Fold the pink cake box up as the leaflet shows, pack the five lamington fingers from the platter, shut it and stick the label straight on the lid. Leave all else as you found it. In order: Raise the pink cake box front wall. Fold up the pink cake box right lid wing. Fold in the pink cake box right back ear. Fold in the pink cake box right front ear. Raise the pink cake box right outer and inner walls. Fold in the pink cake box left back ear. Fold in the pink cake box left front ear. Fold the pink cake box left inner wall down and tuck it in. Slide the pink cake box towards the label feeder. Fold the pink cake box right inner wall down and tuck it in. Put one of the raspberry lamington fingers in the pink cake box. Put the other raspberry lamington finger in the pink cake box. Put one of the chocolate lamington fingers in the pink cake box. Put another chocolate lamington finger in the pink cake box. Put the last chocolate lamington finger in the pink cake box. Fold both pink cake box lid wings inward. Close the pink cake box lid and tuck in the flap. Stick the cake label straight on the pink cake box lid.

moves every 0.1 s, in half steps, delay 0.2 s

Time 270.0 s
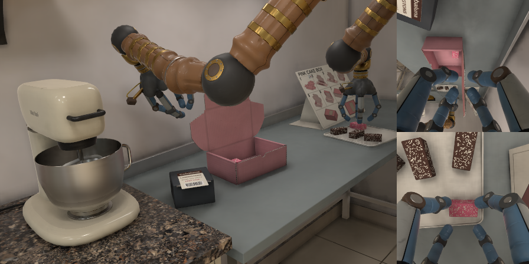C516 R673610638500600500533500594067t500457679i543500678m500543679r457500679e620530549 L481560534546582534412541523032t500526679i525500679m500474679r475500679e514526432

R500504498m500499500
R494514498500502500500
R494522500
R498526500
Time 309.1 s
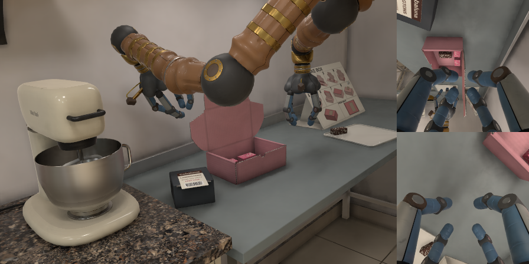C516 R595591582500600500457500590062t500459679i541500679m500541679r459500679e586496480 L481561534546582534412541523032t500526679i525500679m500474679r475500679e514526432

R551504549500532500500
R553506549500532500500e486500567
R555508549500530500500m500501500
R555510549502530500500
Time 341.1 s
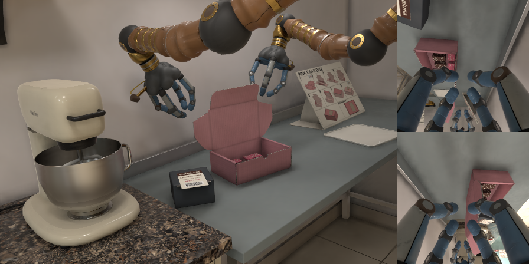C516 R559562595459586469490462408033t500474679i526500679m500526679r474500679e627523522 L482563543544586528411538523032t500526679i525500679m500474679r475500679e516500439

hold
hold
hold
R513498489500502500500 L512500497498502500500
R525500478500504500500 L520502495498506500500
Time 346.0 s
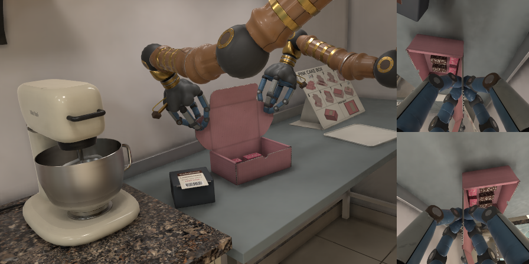C516 R560577580453586481465462415003t500489678i511501677m501511678r489499675e639539502 L496578544541586530409539514003t500511677i511499677m501489678r488501675e524513434

R509498487500538500500 L515498489498462500500
R507498488500538500500t501521486m500468476r518504488e520514467 L515496491500464500500t501480486r519497487
R505498486500538500500t501521485 L516496493500464502500t501479486
R505498484500536500500t501522485 L516496493500464502500t502479486m499530478r518497488
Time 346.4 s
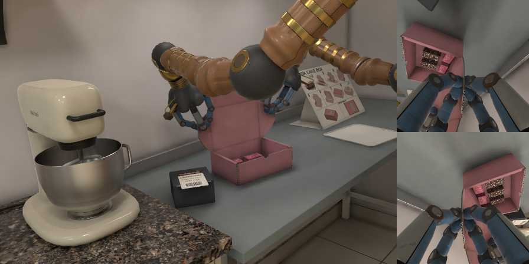C516 R561577578450587495443463427003t500489678i511500677m502511678r489500675e647544494 L498578541530587539408538488003t500512678i511500677m502489678r489500675e530523423

R503498484500536500500t502522485 L516498493500464500500t502479486
R503498486500536498500t502522485 L518498495500466500500t502479486
R501498486502534498500t502522486i470495478 L516498495498466502500t502479486
R499498484502534500500t502522486r517503489 L516498495498466502500t502479486
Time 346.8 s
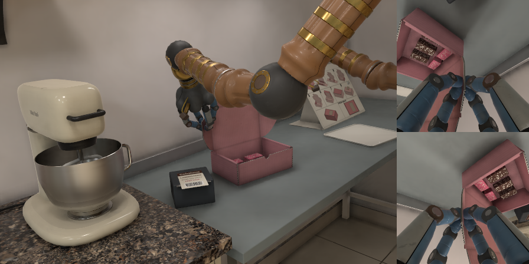C516 R561577575451587509425463445003t500489678i511500677m502511678r489500675e653547487 L500578540518587546414537464003t500512678i511500677m502489677r489500675e538532417

R499498488500526500500t502522485 L514496497500472502500t502479486m498530477r518498488
R502498494500514500500t502522485 Lt502479485
Rt502522485 L504498500500496500500t502479485
Rt502522485 L502498500t502479485
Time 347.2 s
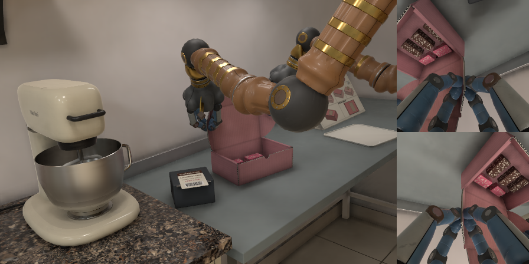C516 R561577573456587520414465464003t500489678i511500677m502511678r489500675e657549483 L503577539506587548425536444003t500512678i511500677m502489677r489500675e546538415

Rt502522485 Lt502479486
R502498498500508500500t502522485e492496493 L506496500500492500500t503479486
R499498492500522500500t503522485m499468475 L514496499500478500500t503479486r517498489
R497498486500532500500t503522485r516504490 L518498499500468502500t503479486
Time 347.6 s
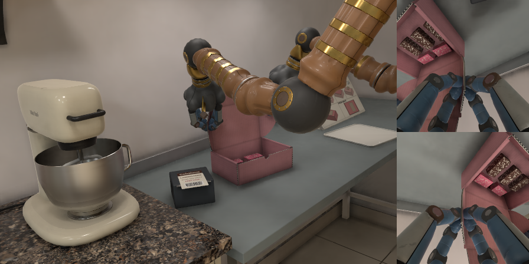C516 R561577572456587521413465465003t500489678i511500677m502511678r489500675e657549483 L503578539505588548426536443003t500512677i511500677m502489677r489500675e547538415

R495498486502534500500t503522485 L520498499500464502500t503479486
R493498486502534500500t503522485 L520496501500464502500t503479485m497530477
R493498486500536500500t503522485e477490477 L518498503500466502500t503479485e522510505
R493498488500536500500t503522485 L516498503498466502500t503479485
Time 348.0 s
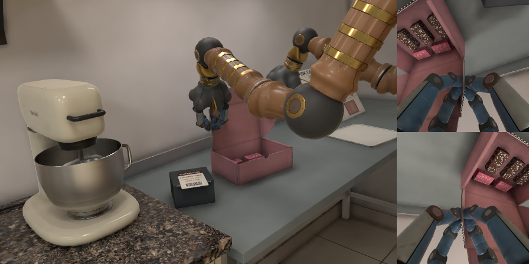C516 R560577571461587530408465483003t500489678i511500677m502511678r489500675e658549480 L505577539495588548439535429003t500512677i511500677m502489677r489500675e554542415

R489498489502534498500t503522484 L516498503498466502500t503479485
R489498491502534498500t503522484m498468475r515504490 L518496505500466502500t503479485
R491498491500532500500t503522485 L516498505500468502500t503479485
R494498492500528500500t503522485 L516498505500472502500t503478485
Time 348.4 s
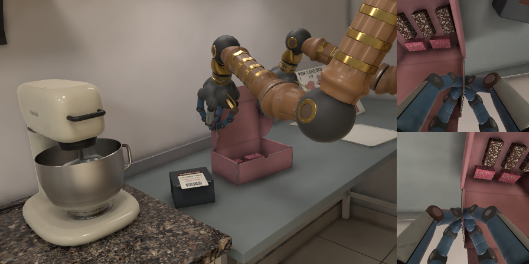C516 R558577569471587539406466508003t500489678i511500677m502511678r489500675e653547475 L508577540482588544459534416003t500512677i511500677m502489677r489501675e559544416

R494498494500526498500t503522485 L514496505500474502500t504478486r516497490
R494498494500522500500t504522485r515504491 L510496503500478500500t504478486
R498498496502514500500t504522485 L506498504500486500500t504478485
R500498498502508500500t504522485 L506498502500492500500t504478485
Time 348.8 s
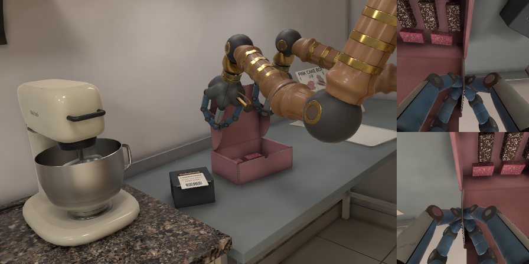C516 R556577567481588544410467528002t500489678i511500677m502511678r489500675e647544472 L510577541472588539478534409003t500512677i511500677m502490677r489501675e563546419

R502498498500504500500t504522485 Lt504478485
Rt504522485r514504491 L504498500t504478485m497530477
Rt504522485m498468475 Lt504478485
Rt504522485 Lt504478484r515497490
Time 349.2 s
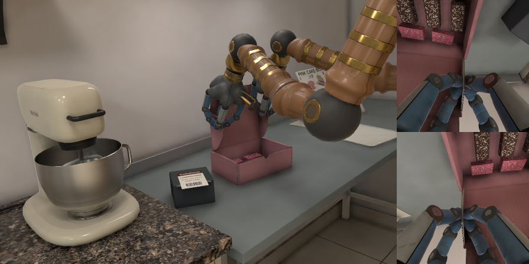C516 R555577567485587546412467534002t500489678i511500677m502511678r489500675e645543471 L511577541470588537485534407003t500512678i511500677m502490677r489501675e563545420

Rt504522484 Lt504478484m496530477
Rt504522485 Lt504478484
R504498500t504522485 Lt504478485r515497491
Rt504522485 L504498500t504478485i471505479
Rt504522485m497468475r513504492 Lt505478485
Rt504523485 Lt505478485
Rt505523484 L502498500t505478485
R504498500t505523484i470494477 Lt505478485
R506500496504500502500t505523484 L506500496502498502500t505478485
R509502491508500505500t505523484 L507502492506498506500t505478484r514497491
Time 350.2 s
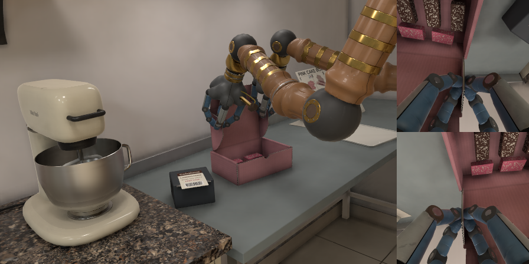C516 R555577567485587546412467534002t500489678i511500677m501511678r489500675e645543471 L511578541470588537484534407002t500512677i511500677m502490677r489501675e563545420

R513504485513500509500t505523484 L511504485515500509500t505478484
R517508481517502511500t505523484 L515508479519500511500t505478484m495530477
R517510477521502513500t505523484r512505493 L517510477521498513500t505478485e590530460
R515514479523500515500t505523484 L519514479523498515500t505478485
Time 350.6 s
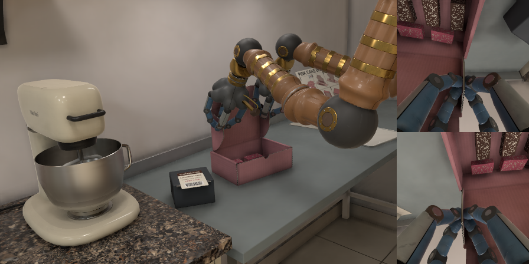C516 R556578565481583552414461531002t500489678i511500677m502511678r489500675e652546471 L512579539466583543483540410002t500512677i511500677m502489677r489501675e570548417

R515516479523500515500t505523484 L517516479525498514500t505478485
R515518479523500515500t505523484 L517516481525500514500t505478485
R515518481525500514500t505523484 L517518481525500514500t505478485r514497492
R515520481525500516500t505523484 L517522479527498516500t505478485
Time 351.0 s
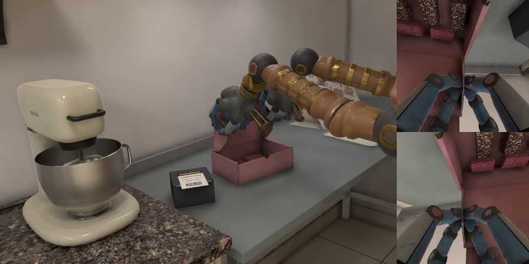C516 R559581560474571566418447524002t500489678i511500677m501511678r489500676e671553476 L514581535458571557478553418002t500512677i511500677m501489677r489501675e595554410

R515524479527500516500t505523484 L517524477527498516500t505478485
R515528481527500516500t505523484 L517526477529498516500t505478485i471506479
R513528481527500516500t505523484m496467474 L515528479529498518500t505478485
R511528483525500516500t505523484 L513528479527498516500t505478485
